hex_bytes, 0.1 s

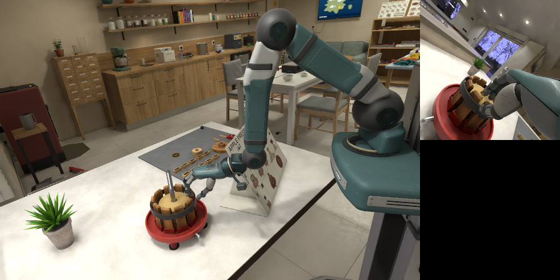R -99 506 680, -48 88 4, -87 -48 13, 21, tips 15 29 124, 23 65 125, 6 65 126. Base. Camera 656, -4 42 91, 100 9 0

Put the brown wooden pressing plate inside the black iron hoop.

805846752800800800C91800800800800800800800800800800800800
